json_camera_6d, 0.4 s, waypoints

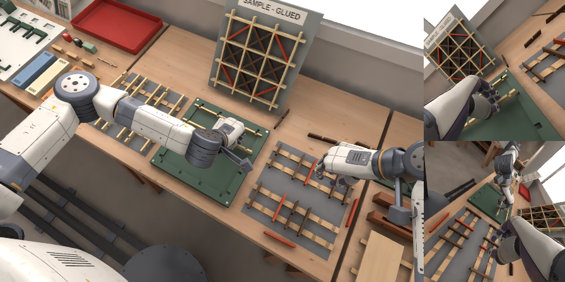R 279 92 612, 5 45 89, -86 -44 27, 7, tips 15 31 124, 16 62 125, 6 44 74, -10 40 66, -21 39 59. L 69 6 775, 11 35 93, -52 82 -25, 0, tips 15 -39 124, 24 -55 125, 5 -54 126, -9 -40 61, -20 -38 55. Camera 740, -5 -45 -89
{"right": {"position": [0.279, 0.092, 0.612], "rotation": [-0.514, 0.777, -0.364, -0.856, -0.441, 0.269], "gripper": 0.007, "thumb": [0.015, 0.031, 0.124], "index": [0.016, 0.062, 0.125], "middle": [0.006, 0.044, 0.074], "ring": [-0.010, 0.040, 0.066], "little": [-0.021, 0.039, 0.059]}, "left": {"position": [0.069, 0.006, 0.775], "rotation": [0.846, 0.459, -0.272, -0.523, 0.816, -0.247], "gripper": 0.000, "thumb": [0.015, -0.039, 0.124], "index": [0.024, -0.055, 0.125], "middle": [0.005, -0.054, 0.126], "ring": [-0.009, -0.040, 0.061], "little": [-0.020, -0.038, 0.055]}}

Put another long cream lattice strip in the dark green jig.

{"right": {"position": [0.279, 0.091, 0.612], "rotation": [-0.514, 0.777, -0.364, -0.856, -0.441, 0.269], "gripper": 0.007, "thumb": [0.015, 0.032, 0.125], "index": [0.015, 0.062, 0.125], "middle": [0.006, 0.044, 0.074], "ring": [-0.010, 0.040, 0.066], "little": [-0.021, 0.039, 0.060]}, "left": {"position": [0.071, 0.007, 0.778], "rotation": [0.851, 0.459, -0.256, -0.518, 0.815, -0.259], "gripper": 0.000, "thumb": [0.018, -0.061, 0.115], "index": [0.022, -0.045, 0.121], "middle": [0.005, -0.042, 0.120], "ring": [-0.009, -0.040, 0.061], "little": [-0.019, -0.038, 0.055]}}
